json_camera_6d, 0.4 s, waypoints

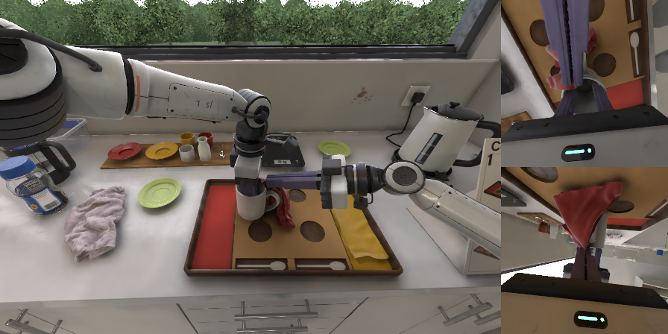R 53 34 486, -90 5 42, -32 59 -74, 2. L 1 91 533, 0 78 63, -16 62 -77, 36. Base. Head -3 39. Camera 466, 0 -78 -63
{"right": {"position": [0.053, 0.034, 0.486], "rotation": [0.287, 0.803, 0.522, -0.317, 0.594, -0.740], "gripper": 0.002}, "left": {"position": [0.001, 0.091, 0.533], "rotation": [0.987, 0.097, -0.127, -0.160, 0.620, -0.768], "gripper": 0.036}, "base": [0.000, 0.000, 0.000], "head": [-0.053, 0.680]}

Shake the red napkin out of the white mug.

{"right": {"position": [0.043, 0.026, 0.479], "rotation": [0.375, 0.765, 0.524, -0.195, 0.618, -0.762], "gripper": 0.000}, "left": {"position": [0.003, 0.087, 0.529], "rotation": [0.986, 0.104, -0.131, -0.167, 0.622, -0.765], "gripper": 0.070}, "base": [0.000, 0.000, 0.001], "head": [-0.054, 0.680]}
